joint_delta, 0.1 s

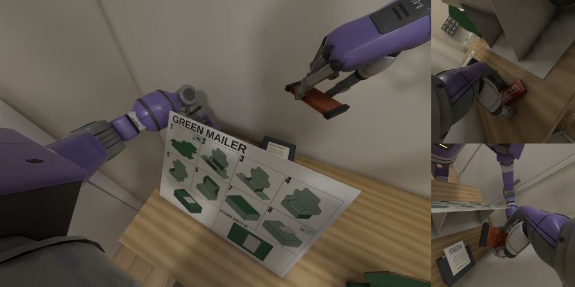R joints 146 43 -103 103 140 -61 -75, 452 -37 1151, 30 17 -94, -50 87 0, 29, tips 15 16 124, 15 76 125, 7 45 63, -10 43 56. L joints 65 44 -42 80 94 -82 -97, 490 207 815, 17 -9 -98, 37 93 -2, 58, tips 14 -10 124, 21 -84 125, 4 -81 125, -13 -82 121. Torso joints 430. Base. Head 25 52. Camera 154 32 1305, 56 26 -79, 42 -91 0

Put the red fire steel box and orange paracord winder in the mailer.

R500499500499500499500485t501517497i501482496m500500500r500500500 L499498499495499501497481t500496500i500505500m500505500r500505500 B500500500
